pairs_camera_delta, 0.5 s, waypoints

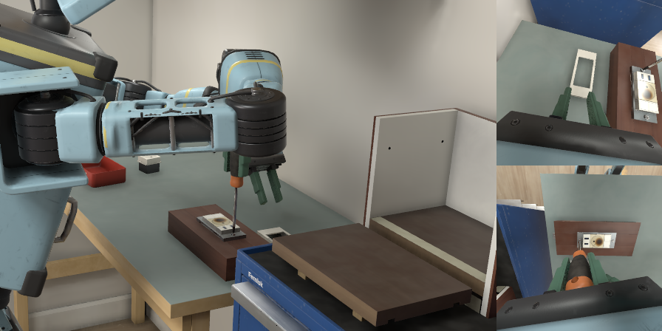R -25 5 1680, -5 95 30, -69 -25 68, 33. L 50 73 1876, 27 92 -29, -87 11 -48, 30. Base. Camera 728, 5 -95 -31

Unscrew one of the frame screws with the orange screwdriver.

R: position x=-1 y=-2 z=+1 rotation rx=-3.4 ry=+61.4 rz=+19.9 grip=-33 | L: position x=+0 y=+0 z=+0 | base forward=+0 left=+0 turn_left=+0.0
